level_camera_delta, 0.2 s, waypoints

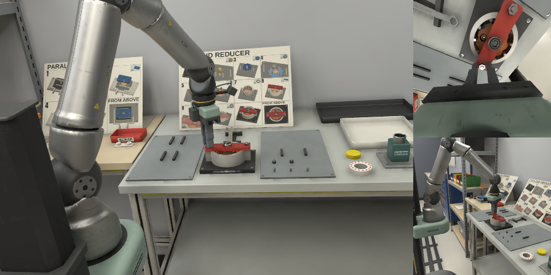R -39 450 1040, 0 100 0, 38 0 -93, 20. Base. Camera 518, -4 39 92, 100 10 0

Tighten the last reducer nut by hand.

R500500500500500500480 B500500500
